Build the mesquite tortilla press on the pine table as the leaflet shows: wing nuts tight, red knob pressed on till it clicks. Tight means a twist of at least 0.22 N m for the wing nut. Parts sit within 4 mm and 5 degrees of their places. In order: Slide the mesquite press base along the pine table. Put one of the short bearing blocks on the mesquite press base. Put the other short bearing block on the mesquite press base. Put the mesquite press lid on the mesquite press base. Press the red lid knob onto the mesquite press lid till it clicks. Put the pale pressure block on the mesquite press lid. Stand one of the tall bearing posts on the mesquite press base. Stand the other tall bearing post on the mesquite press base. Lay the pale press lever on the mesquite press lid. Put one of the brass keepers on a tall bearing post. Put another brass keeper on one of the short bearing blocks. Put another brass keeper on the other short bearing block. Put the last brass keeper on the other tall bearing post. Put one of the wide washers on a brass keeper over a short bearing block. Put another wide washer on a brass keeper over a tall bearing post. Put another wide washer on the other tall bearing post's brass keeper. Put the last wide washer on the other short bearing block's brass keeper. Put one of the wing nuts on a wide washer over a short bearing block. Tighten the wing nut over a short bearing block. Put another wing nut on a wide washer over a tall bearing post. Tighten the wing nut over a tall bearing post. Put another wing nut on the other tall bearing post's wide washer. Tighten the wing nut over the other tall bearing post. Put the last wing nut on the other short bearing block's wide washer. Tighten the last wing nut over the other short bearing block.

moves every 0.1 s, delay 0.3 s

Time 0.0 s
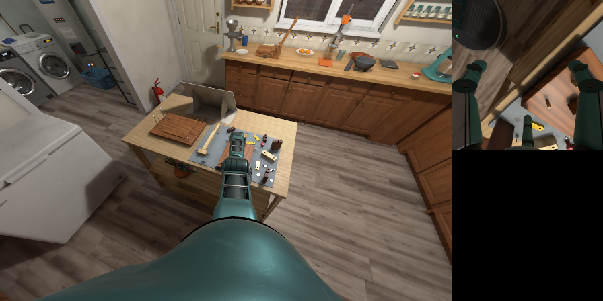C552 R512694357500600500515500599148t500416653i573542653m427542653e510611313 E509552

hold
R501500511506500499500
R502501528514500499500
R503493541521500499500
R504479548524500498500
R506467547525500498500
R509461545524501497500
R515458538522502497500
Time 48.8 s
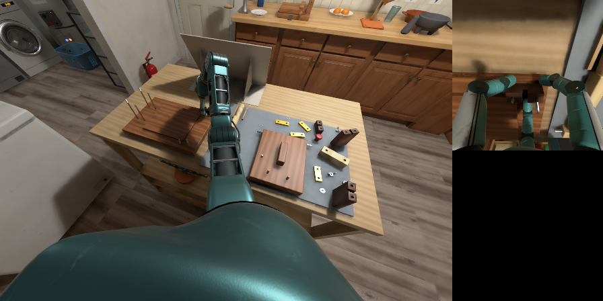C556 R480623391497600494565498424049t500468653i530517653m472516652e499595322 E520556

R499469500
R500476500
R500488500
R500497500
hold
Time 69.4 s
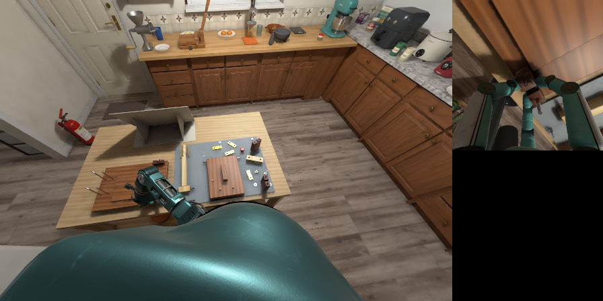C556 R411696304499600506578498562025t500481651i522513652m484509650e476638269 E520556

Rm492505501
hold
Rt500501500m495503502
Rt500503500
R501500500
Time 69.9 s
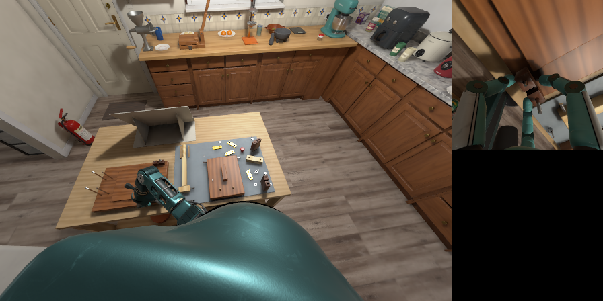C556 R411696304499600506578498562048t500466652i528516652m473516651e476638269 E520556

R501494499i499500500
R501486500
R500474500m501499500
R500464500m503498499
R500458500m504498499
R500459500
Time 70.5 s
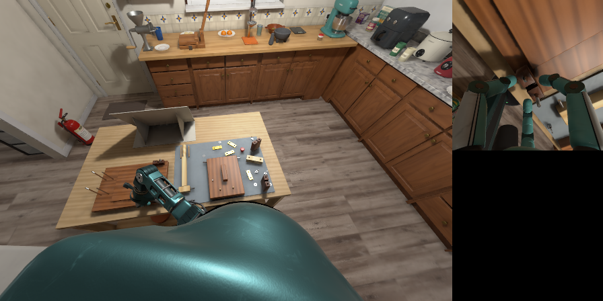C556 R411692304499600506578498562049t500469652i527516652m469518653e476638269 E520556

R500474500
hold
hold
R500500500
B500500499
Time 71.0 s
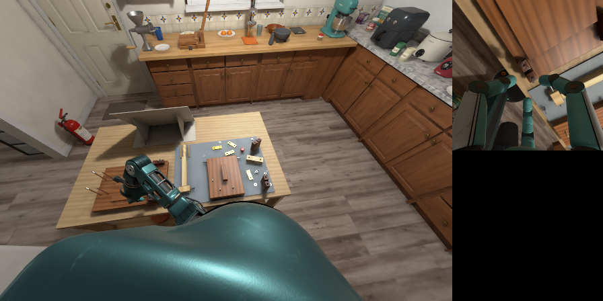C556 R411675304498600506578498562046t500469652i527516652m473516652e474636271 E520556

B500500495
B500500487
B500500476
B500500466
R501500501 B500500457
B500500449
